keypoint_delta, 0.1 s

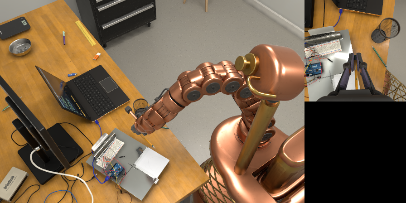R -153 1210 735, -34 86 39, 70 -5 72, 7. Camera 1356, -5 80 59, 100 6 0

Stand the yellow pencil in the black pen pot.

R503487520496479539489478527
